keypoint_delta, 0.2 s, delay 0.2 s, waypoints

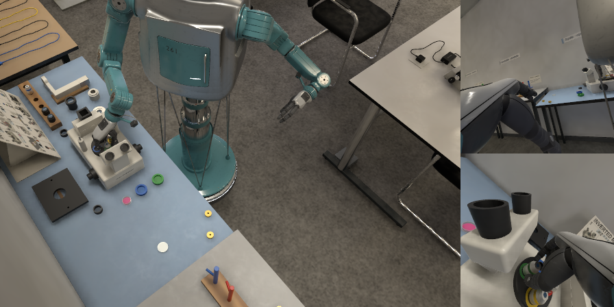R -410 1345 895, 0 100 0, -82 0 -57, 19, tips 15 23 124, 15 71 125, 6 43 74. L 295 1320 1065, -68 67 -28, 21 55 80, 96, tips 15 12 123, 21 -106 124, 4 -106 125. Base. Camera 1471, 5 84 54, 100 -6 0

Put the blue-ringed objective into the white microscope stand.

R500475500504500503496500497t498499500i500499500m500500500 L500499500501501501501502500 B500500500
